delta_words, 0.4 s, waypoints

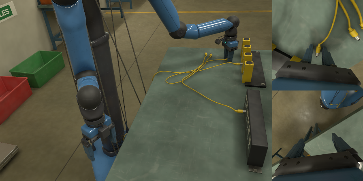R -188 641 613, 0 100 0, 66 0 75, 94. L 485 718 1339, 0 100 0, -19 0 98, 32. Base. Camera 1530, -6 55 83, 99 10 0

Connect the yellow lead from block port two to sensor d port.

R right 0 L right 0 close 32 B500500500
